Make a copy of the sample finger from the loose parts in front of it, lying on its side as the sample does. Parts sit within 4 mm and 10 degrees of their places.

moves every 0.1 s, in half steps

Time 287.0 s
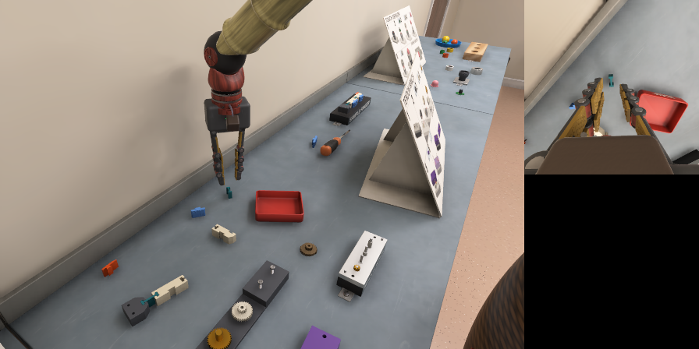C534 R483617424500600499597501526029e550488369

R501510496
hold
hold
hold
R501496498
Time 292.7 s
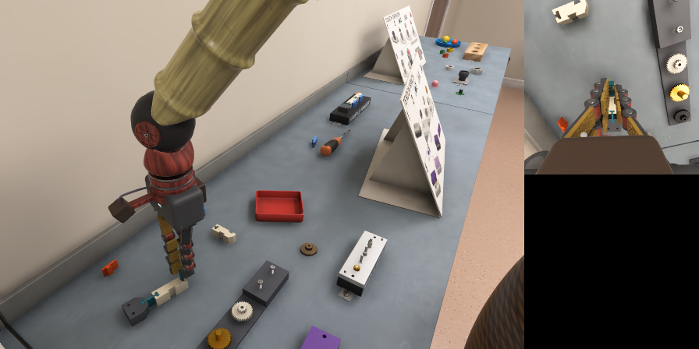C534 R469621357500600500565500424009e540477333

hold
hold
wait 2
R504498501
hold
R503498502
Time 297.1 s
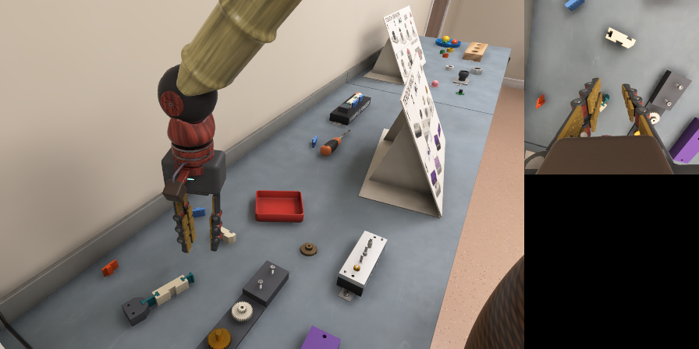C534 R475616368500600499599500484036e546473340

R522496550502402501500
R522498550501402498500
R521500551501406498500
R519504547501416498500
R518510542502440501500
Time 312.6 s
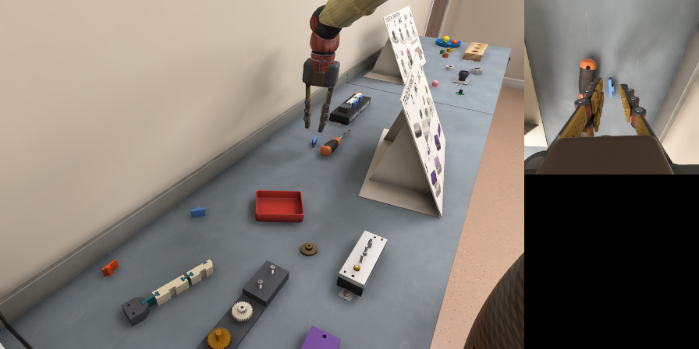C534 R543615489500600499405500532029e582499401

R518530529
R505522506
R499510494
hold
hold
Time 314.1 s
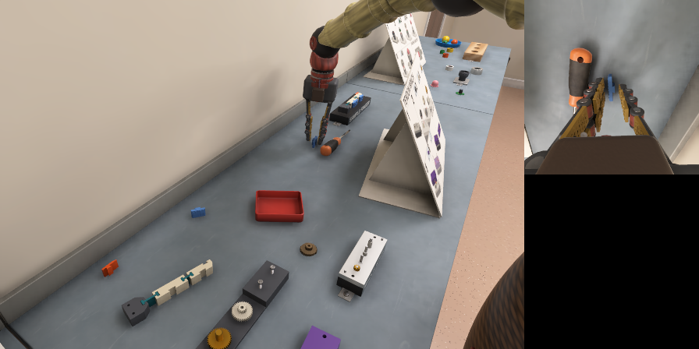C534 R544627492500600500405500530025e582511405

hold
hold
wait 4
R501494496
R502494494
hold
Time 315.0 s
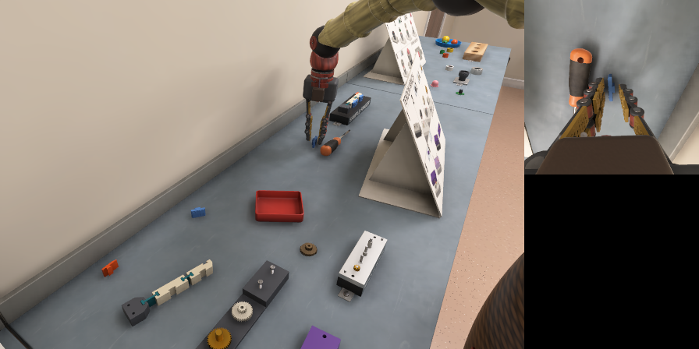C534 R544627492500600500405500530025e582510405

hold
hold
R501498496500500500475
R500500497
hold
R502496497
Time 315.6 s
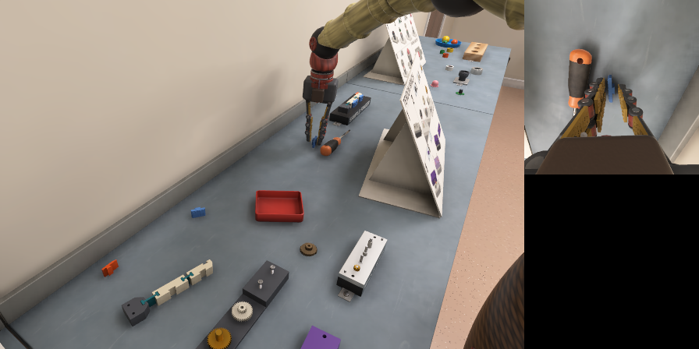C534 R544627492500600500405500530019e581511405

hold
hold
hold
hold
R501482498
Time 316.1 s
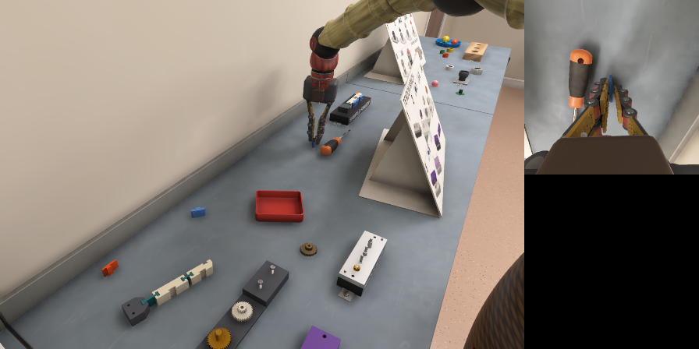C534 R544627492500600500405500530010e582511405

R501468498
R502456497
R502456494
R501468496
hold
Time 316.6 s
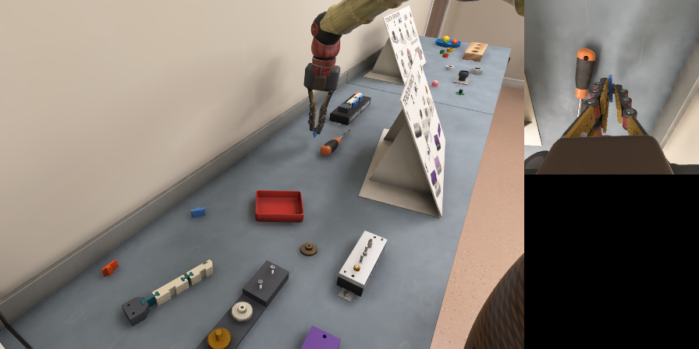C534 R544618492500600500405500530010e582505403

hold
hold
R499472494
R495450484
R478442453500502500500
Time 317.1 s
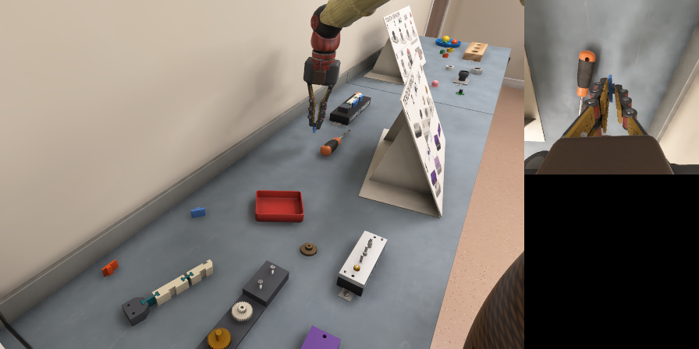C534 R543613490500600500405500531010e582501402

R459454418500506500500
R442470398500508500500
R437484388498510499500
R438496387497514500500
R438496387497514500500
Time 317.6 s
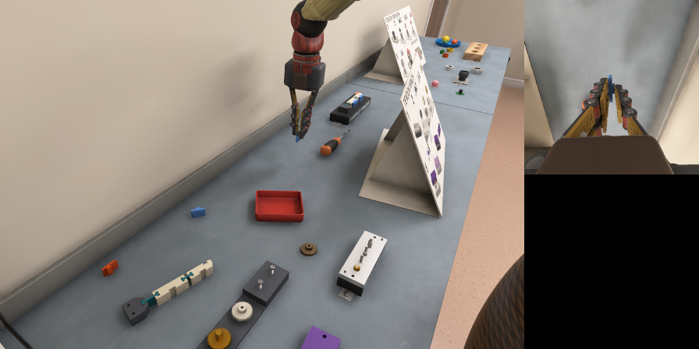C534 R526608461500600501408500540010e575483387

R438496387497514500500
R437496386499514502500
R438496384499514502500
R438496384499514502500
R437496386497514500500
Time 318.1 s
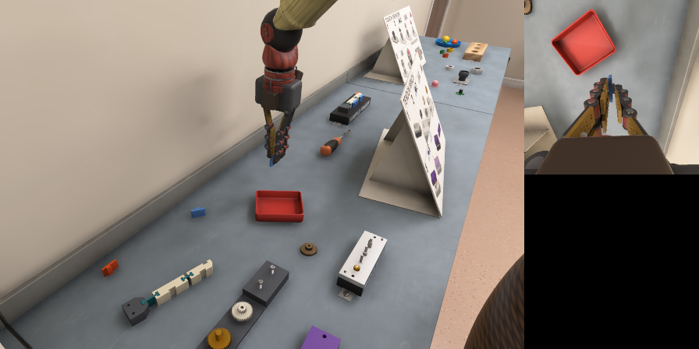C534 R511608433500600501414499551010e567474370

R437496386497514500500
R435496387499514502500
R438496387499514502500
R438496387497514500500
R437496386497514500500
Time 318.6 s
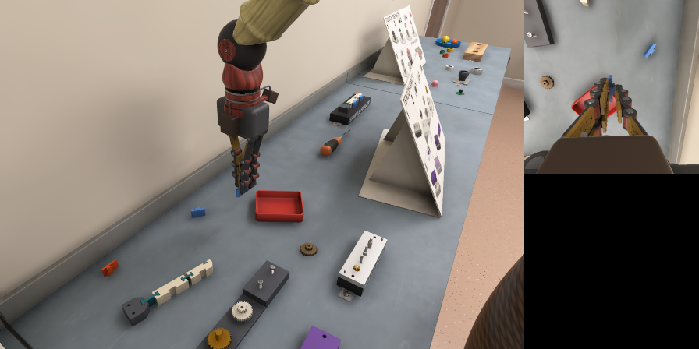C534 R491608399500600500422500563010e558470355

R437496386499514502500
R437496386499514502500
R437496386499514502500
R437496386499514502500
R437498386499512502500
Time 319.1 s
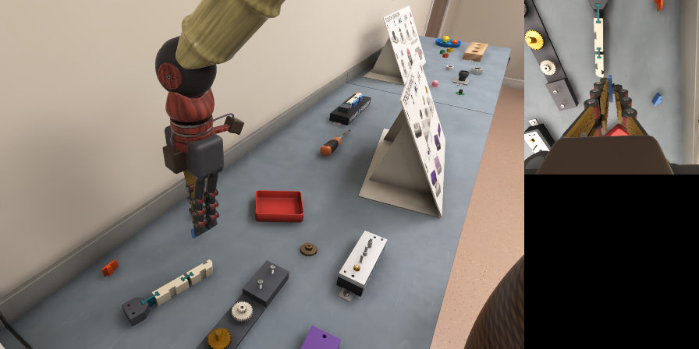C534 R475608371500600501431499572010e549470339

R438504390497510500500
R446516400497508500500
R455530417499506502500
R473536449
R490534480
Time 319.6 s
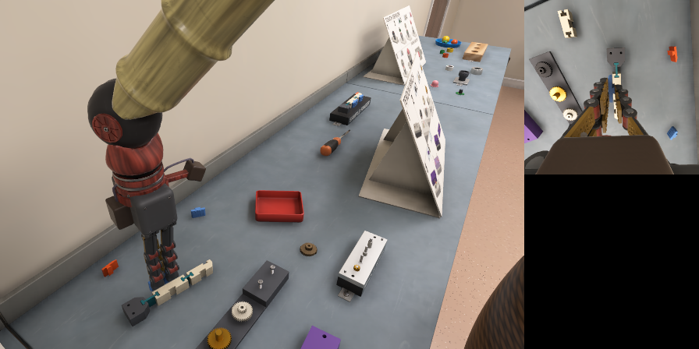C534 R461615346501600501436500577010e540476327

R498526499
R502518504
hold
R503500500
hold
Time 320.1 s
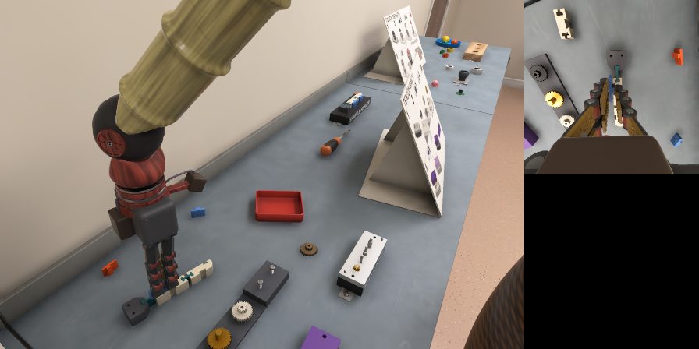C534 R461619346500600500436500577010e538479328

hold
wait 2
R502498504
R502498507
hold
hold
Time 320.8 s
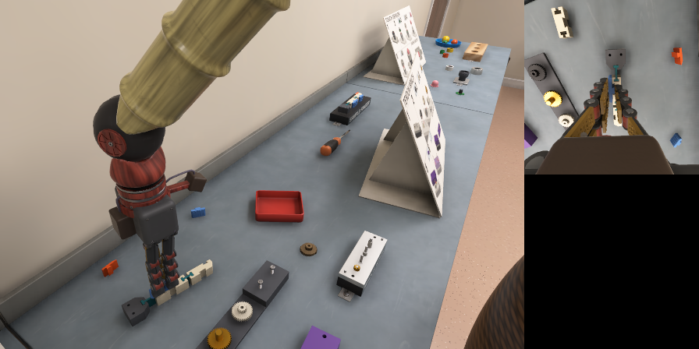C534 R461619347500600500436500577010e538479328

R503496502
R509498505
R514500508
R514500511
R514500511
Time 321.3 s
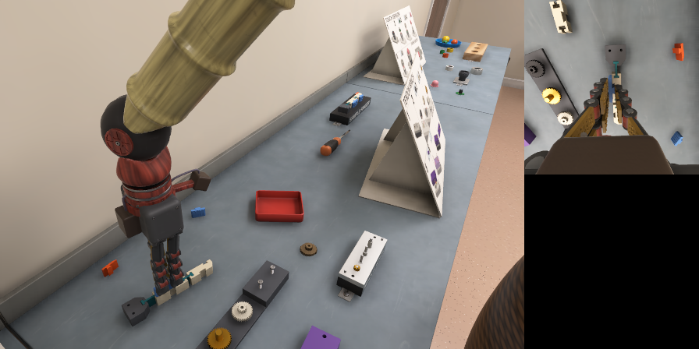C534 R463620349500600500436500576010e539479329

R513502510
R511502506
R508502503
R503504502
R502512501
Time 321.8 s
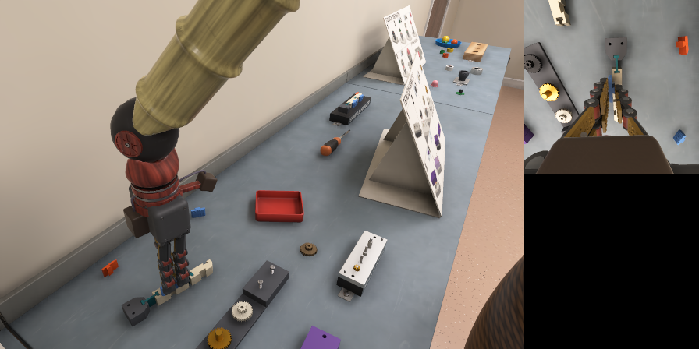C534 R465621350500600500436500577010e539479330

R502516501
R502510501
hold
hold
R502492501
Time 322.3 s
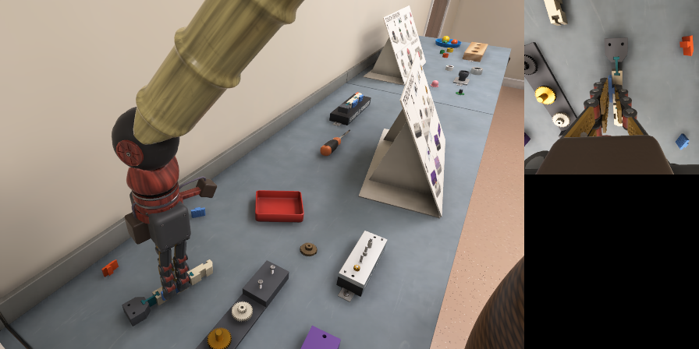C534 R465624350500600500436500576010e538481330

R504476501
R504472501
R504476501
hold
hold
